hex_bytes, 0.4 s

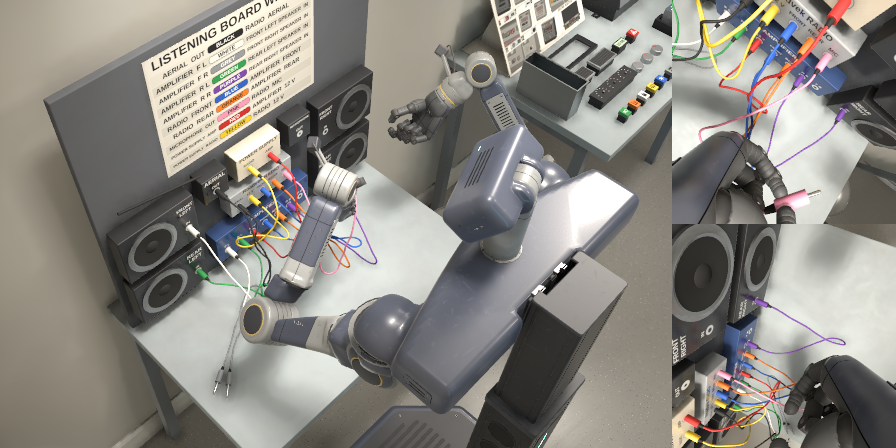R 139 1188 1207, -92 9 -39, 3 99 16, 12, tips 18 28 107, 18 66 107, 7 43 74, -10 40 66, -21 39 59. L 69 1248 1080, 61 47 64, 62 -78 -2, 1, tips 18 -35 106, 18 -57 108, 6 -45 62, -10 -44 55, -22 -42 51. Base. Camera 1571, 2 79 62, 100 -2 0

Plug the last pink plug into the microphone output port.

800800800800800800E0B800800800800800800800800800800800800800800800A047A28BC85DAB95A0FF6800800800800800800800800800800800800800800800800800800
